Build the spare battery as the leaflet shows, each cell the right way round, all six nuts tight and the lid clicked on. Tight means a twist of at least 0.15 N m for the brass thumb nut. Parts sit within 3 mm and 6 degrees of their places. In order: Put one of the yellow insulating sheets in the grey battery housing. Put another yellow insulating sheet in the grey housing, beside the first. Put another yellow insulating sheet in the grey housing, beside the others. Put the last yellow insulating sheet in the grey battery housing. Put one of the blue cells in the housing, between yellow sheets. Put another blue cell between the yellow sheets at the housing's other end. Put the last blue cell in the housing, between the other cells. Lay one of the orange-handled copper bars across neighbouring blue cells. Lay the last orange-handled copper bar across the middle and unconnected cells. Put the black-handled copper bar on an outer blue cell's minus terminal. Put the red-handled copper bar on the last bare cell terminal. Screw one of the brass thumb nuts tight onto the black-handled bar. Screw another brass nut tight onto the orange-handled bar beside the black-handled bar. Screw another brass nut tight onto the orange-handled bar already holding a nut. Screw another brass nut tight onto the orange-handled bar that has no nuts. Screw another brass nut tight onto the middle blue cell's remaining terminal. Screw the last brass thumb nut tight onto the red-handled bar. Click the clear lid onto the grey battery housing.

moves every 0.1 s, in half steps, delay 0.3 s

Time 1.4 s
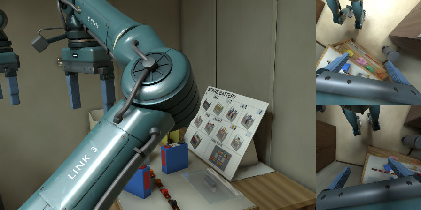C513 R465533396500600501427500569110e503514340 L395536444501600500427501569110e330508420

hold
B500501500
B501503499
B503505497
B504508496
B505511494
B505513493
B507515492
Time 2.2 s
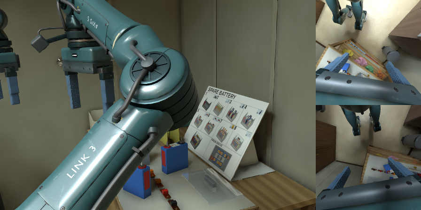C513 R465533397500600501428500569110e502514341 L395536446501600500428501569110e329508423

B508518491
B509520490
B510523488
B511525487
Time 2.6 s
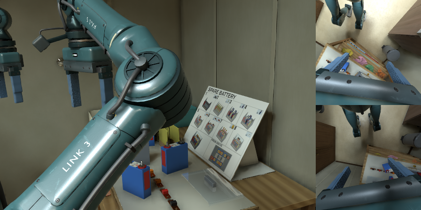C513 R464533401500600501429500570110e500514344 L395536451501600500429501570110e329508429

B512527486
B513528486
B514530484
B514531483
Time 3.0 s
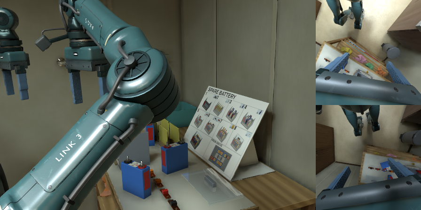C513 R462533409500600501431500573110e496514351 L395536461501600500432501573110e328508441

B515533483
B516535483
B516536482
B517536481
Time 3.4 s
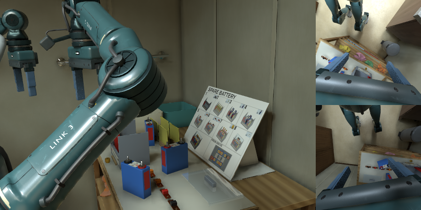C513 R460533421500600501436500577110e490514362 L396536477501600500436501577110e328508463

B517537480
B518538480
B518538480
B518539480
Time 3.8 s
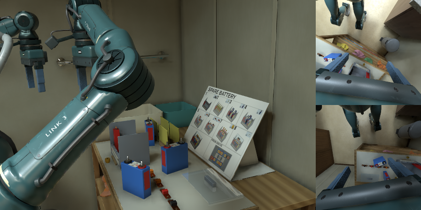C513 R459533434501600500440500580110e485514374 L398536494501600500440501580110e329508484

B517539480
B517539480
B518538480
B518538480
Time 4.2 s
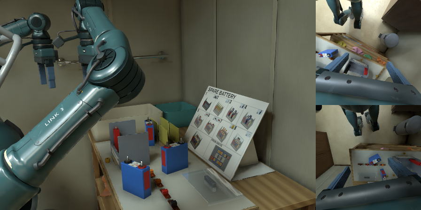C513 R458533448501600500445500584110e481514386 L401536511501600500445501584110e332508506

B517537481
B517537481
B516536481
B516535482
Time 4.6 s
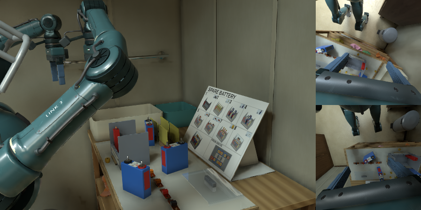C513 R458533462501600500451500587110e477514399 L405536529501600500451501587110e336508527

B515533483
B515532483
B514531484
B513529485
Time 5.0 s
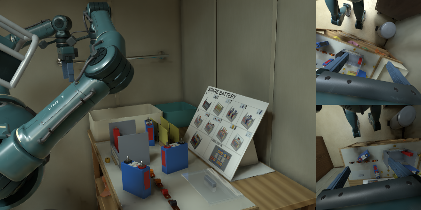C513 R459533475501600500455500590110e474514411 L409536545501600500456501590110e340508547

B512526486
B511525487
B510523488
B510521489
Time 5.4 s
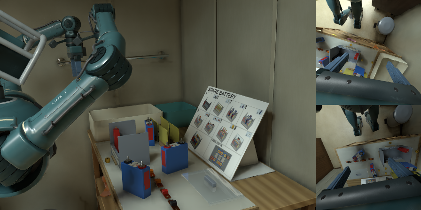C513 R460533486501600500460500592110e472514420 L414536558501600500460501592110e345508563

B509518491
B507516492
B506514493
B505511494
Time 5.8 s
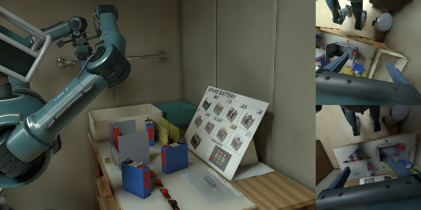C513 R461533493501600500463500593110e471514427 L418536567501600500463501593110e349508574

B504509496
B502506497
B501503498
hold
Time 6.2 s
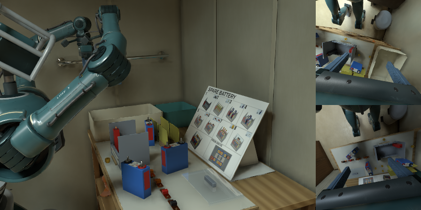C513 R462533498501600500465500594110e471514431 L421536573501600500465501594110e351508580

hold
hold
hold
R500498500 L500498500
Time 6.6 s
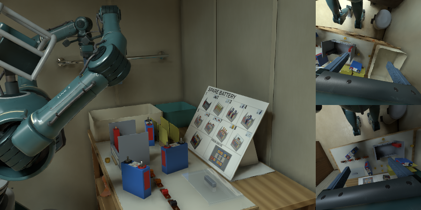C513 R463533499501600500466500594110e471514432 L421536573501600500466501594110e352508581

R500486500e500486500 L500486500e500486500
R500468500e500468500 L500470500e500468500
R500456500e500458500 L500456500e500458500
R500450500e497456503 L500450500e501454499
R500452500e497456503 L500450500e501454496
